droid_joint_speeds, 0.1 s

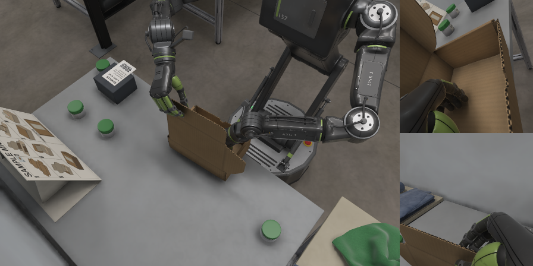R joints 75 36 -60 88 77 -54 46, 598 -50 1058, -2 61 -79, 97 20 13, 9, tips 15 33 125, 21 62 125, 4 53 126, -13 52 122, -28 53 110. L joints 65 28 -84 86 65 -46 5, 521 15 796, 1 0 -100, -57 82 -1, 75, tips 15 0 124, 21 -92 125, 4 -89 124, -13 -91 122, -27 -92 108. Torso joints 393. Base. Camera 959 356 1801, -38 -36 -85, -66 75 -2

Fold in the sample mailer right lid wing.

[-0.38, 0.28, 0.06, 0.59, -0.72, 0.65, 0.21, 1.00, 0.016, 0.142, -0.076, -0.005, -0.078, -0.031, 0.005, -0.037, -0.019, 0.000, 0.000, 0.000, 0.000, 0.000, 0.000, 0.00, 0.00, 0.00, 0.00, 0.00, 0.00, 0.00, 0.26, 0.000, 0.000, 0.000, 0.000, 0.000, 0.000, 0.000, 0.000, 0.000, 0.000, 0.000, 0.000, 0.000, 0.000, 0.000, 0.000, 0.000, 0.000, 0.00]
